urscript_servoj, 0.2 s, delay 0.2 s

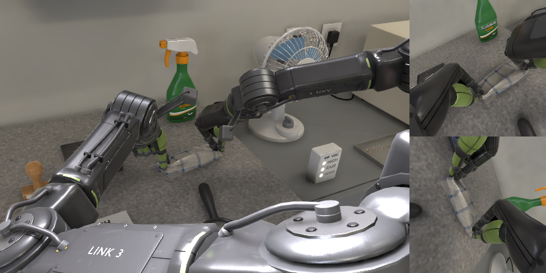R joints 86 13 -101 79 -131 59 -139, 602 -3 35, 17 -27 -95, 83 55 -1, 0, tips 10 39 126, 17 48 125, 6 45 63, -10 43 56, -22 42 51. L joints 60 37 -62 87 56 -58 47, 595 125 35, -6 -34 -94, -100 9 3, 0, tips 8 -43 125, 18 -50 125, 7 -45 64, -10 -43 56, -22 -42 51. Torso joints 427. Camera -58 380 531, 75 -40 -52, -45 -89 4
servoj([1.4981, 0.2351, -1.7571, 1.3775, -2.2826, 1.0272, -2.4229]) # right
rq_move(255) # right
set_thumb([0.010, 0.039, 0.126]) # right
set_index([0.017, 0.048, 0.125]) # right
set_middle([0.006, 0.045, 0.063]) # right
set_ring([-0.010, 0.043, 0.056]) # right
set_little([-0.022, 0.042, 0.051]) # right
servoj([1.0431, 0.6496, -1.0802, 1.5181, 0.9861, -1.0044, 0.8150]) # left
rq_move(255) # left
set_thumb([0.008, -0.043, 0.125]) # left
set_index([0.018, -0.050, 0.125]) # left
set_middle([0.007, -0.045, 0.064]) # left
set_ring([-0.010, -0.043, 0.056]) # left
set_little([-0.022, -0.042, 0.051]) # left
set_torso([0.427])

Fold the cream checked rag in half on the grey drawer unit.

servoj([1.4675, 0.2091, -1.7682, 1.3102, -2.2937, 0.9863, -2.4387]) # right
set_thumb([0.016, 0.053, 0.122]) # right
set_index([0.018, 0.040, 0.122]) # right
set_middle([0.006, 0.044, 0.063]) # right
set_ring([-0.011, 0.043, 0.056]) # right
set_little([-0.022, 0.041, 0.051]) # right
servoj([1.0374, 0.6090, -1.0844, 1.4175, 0.9980, -0.9592, 0.7544]) # left
set_thumb([0.015, -0.054, 0.121]) # left
set_index([0.018, -0.041, 0.121]) # left
set_middle([0.007, -0.044, 0.063]) # left
set_little([-0.021, -0.041, 0.051]) # left
